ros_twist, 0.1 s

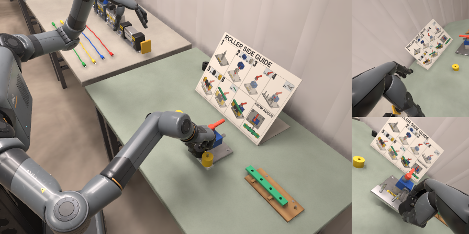R 661 -236 112, 2 0 -100, 96 28 2, 29, tips 17 24 123, 26 69 125, 6 68 124, -13 42 57. L 543 270 338, 0 0 -100, -100 0 0, 96, tips 17 13 122, 29 -106 123, 6 -107 125, -18 -107 121. Base. Camera 393 -832 892, 21 69 -70, 95 -30 0

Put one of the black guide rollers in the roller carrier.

right_twist: {linear: {x: 0.002, y: -0.001, z: -0.008}, angular: {x: 0.00, y: 0.00, z: 0.00}}
right_gripper: {position: 0.028}
right_thumb: {thumb_x: -0.008, thumb_y: -0.106, thumb_z: 0.020}
right_index: {index_x: 0.005, index_y: 0.059, index_z: 0.014}
right_middle: {middle_x: 0.000, middle_y: 0.052, middle_z: 0.016}
right_ring: {ring_x: 0.000, ring_y: 0.000, ring_z: 0.000}
left_twist: {linear: {x: 0.000, y: 0.000, z: 0.000}, angular: {x: 0.00, y: 0.00, z: 0.00}}
left_gripper: {position: 0.096}
left_thumb: {thumb_x: 0.000, thumb_y: 0.000, thumb_z: 0.000}
left_index: {index_x: 0.000, index_y: 0.000, index_z: 0.000}
left_middle: {middle_x: 0.000, middle_y: 0.000, middle_z: 0.000}
left_ring: {ring_x: 0.000, ring_y: 0.000, ring_z: 0.000}
cmd_vel: {linear: {x: 0.000, y: 0.000}, angular: {z: 0.00}}
